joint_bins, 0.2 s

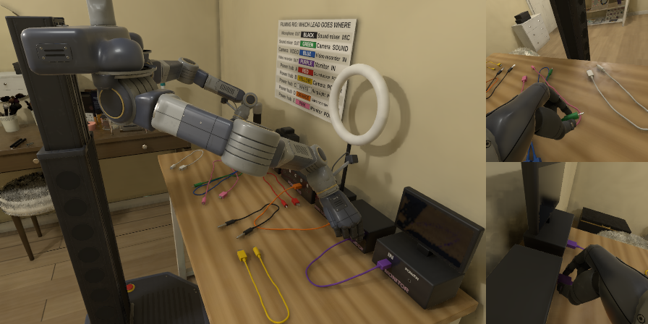R joints 40 77 -111 67 -139 76 -34, 609 -376 47, 38 -2 -92, -4 -100 0, 6, tips 17 32 124, 16 60 125, 7 45 63, -10 43 56, -22 42 51. L joints 45 81 -112 62 120 -97 -108, 397 292 68, -26 22 -94, 64 77 0, 0, tips 16 -36 125, 16 -58 125, 6 -45 62, -10 -42 56, -22 -42 51. Torso joints 578. Base. Camera 131 -900 567, 27 87 -43, 96 -29 0

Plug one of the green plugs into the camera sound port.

128 128 128 128 128 128 128 20 126 120 130 127 136 130 128 128 128 128 128 128 128 128 128 128 128 128 128 128 128 128 0 128 128 128 128 128 128 128 128 128 128 128 128 128 128 128 128 128 128 128
